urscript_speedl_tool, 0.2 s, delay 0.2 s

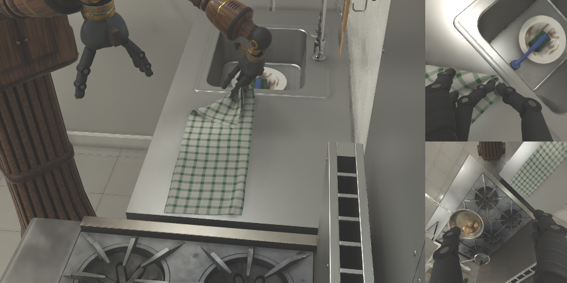R -236 642 984, 0 100 0, 80 0 60, 126, tips 0 -75 145, 23 74 147, 0 74 147, -23 74 147. L 70 1140 1686, -19 93 32, 83 -3 56, 0, tips 0 10 144, 23 -78 145, 0 -8 147, -23 -77 145. Camera 1225, -3 64 77, 100 4 0

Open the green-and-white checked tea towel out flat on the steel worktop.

speedl(in_tool([0.000, 0.000, 0.000, 0.00, 0.00, 0.00]), a=5) # right
rq_move(0) # right
set_thumb([0.000, 0.000, 0.000]) # right
set_index([0.000, 0.000, 0.000]) # right
set_middle([0.000, 0.000, 0.000]) # right
set_ring([0.000, 0.000, 0.000]) # right
speedl(in_tool([0.016, 0.066, 0.083, 0.01, -0.10, 0.09]), a=5) # left
rq_move(255) # left
set_thumb([0.000, 0.000, 0.000]) # left
set_index([0.000, 0.000, 0.000]) # left
set_middle([0.000, 0.000, 0.000]) # left
set_ring([0.000, 0.000, 0.000]) # left
